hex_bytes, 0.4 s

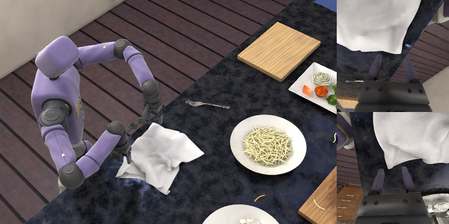R -259 1358 950, -1 100 0, 93 1 -37, 40. L -145 1368 1155, 0 100 0, -87 0 49, 49. Camera 1440, -5 75 65, 100 6 0

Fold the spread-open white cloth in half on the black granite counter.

7F57F58497E97F98005C580A80983F8168037C8604
